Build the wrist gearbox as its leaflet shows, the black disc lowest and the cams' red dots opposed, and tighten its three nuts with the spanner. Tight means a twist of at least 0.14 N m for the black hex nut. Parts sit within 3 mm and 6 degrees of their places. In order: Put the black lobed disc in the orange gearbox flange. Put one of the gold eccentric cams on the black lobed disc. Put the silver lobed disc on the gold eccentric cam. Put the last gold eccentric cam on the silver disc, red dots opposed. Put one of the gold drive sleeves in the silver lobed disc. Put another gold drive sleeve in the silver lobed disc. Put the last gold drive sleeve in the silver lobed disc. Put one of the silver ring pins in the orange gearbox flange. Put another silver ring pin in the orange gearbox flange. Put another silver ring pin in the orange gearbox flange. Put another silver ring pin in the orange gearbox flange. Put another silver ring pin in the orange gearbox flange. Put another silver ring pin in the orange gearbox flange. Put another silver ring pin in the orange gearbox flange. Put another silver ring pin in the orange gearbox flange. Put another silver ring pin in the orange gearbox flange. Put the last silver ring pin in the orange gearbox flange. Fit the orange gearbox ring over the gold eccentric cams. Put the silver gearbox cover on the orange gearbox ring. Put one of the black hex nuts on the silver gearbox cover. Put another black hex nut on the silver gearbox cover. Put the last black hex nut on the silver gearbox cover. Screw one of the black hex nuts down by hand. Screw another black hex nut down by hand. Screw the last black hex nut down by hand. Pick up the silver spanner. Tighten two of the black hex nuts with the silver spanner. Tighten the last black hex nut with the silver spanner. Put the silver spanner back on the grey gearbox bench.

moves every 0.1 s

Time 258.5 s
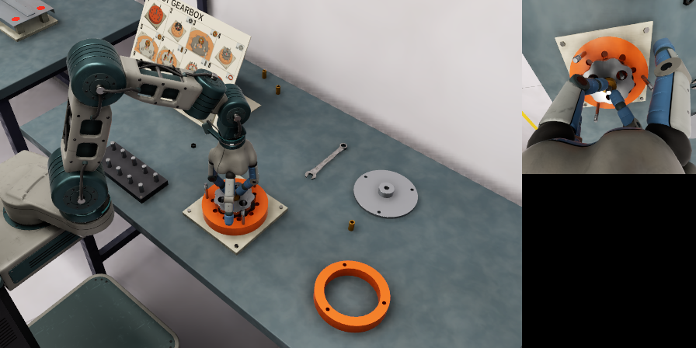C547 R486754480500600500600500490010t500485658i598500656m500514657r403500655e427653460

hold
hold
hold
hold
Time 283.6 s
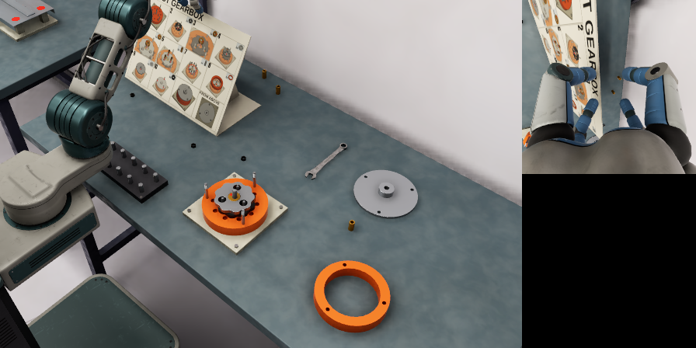C547 R458703616519596521598480502062t500460658i540500658m500541658r460500658e423674546

R494516491495500505500t500513500i487500500m500488500r513500500
R494517491495500505500t500506500i494500500m500494500r506500500
R494517491495500505500t500504500i495500500m500494500r505500500
R494517490495500505500t500503499i496500499m500496499r504500499
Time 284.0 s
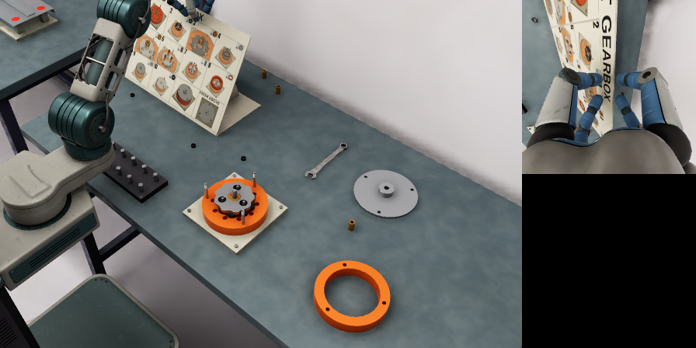C547 R456710612513598514599487503039t500472658i529500658m500530658r471500658e423672543

R494517490495500505500t500506498i491500497m500492497r509500497
R494515492495500504500t500501500i498500500m500498500r501500500
R495512493496500503500t500499500
R497507496t500497501i503500501
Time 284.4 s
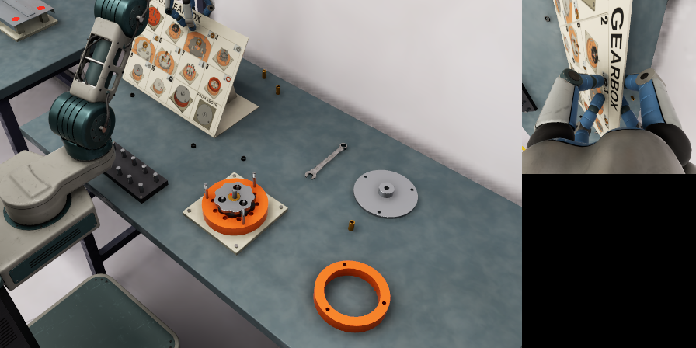C547 R453716609507600507600493504033t500475657i525500657m500526657r475500657e422670541

hold
hold
Rt500505500i495500500m500495500r505500500
Ri495500500
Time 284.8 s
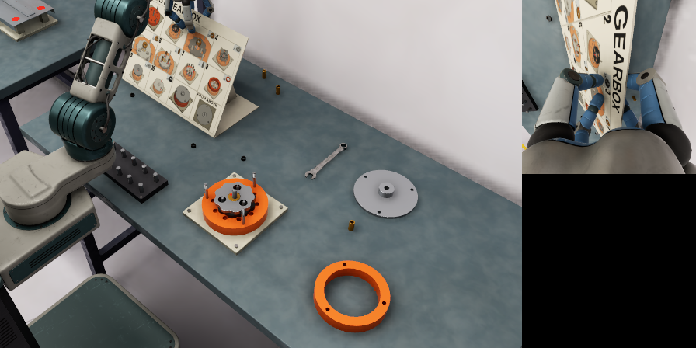C547 R453717608506600507600493504033t500474658i526500657m500526658r474500658e422670541

R500500499t500505500i495500500m500495500r505500500
Rt500505500i495500500m500501500r505500500
Rt500503499i495500498m500494498r505500498
Rt500509495i486500493m500485493r514500493
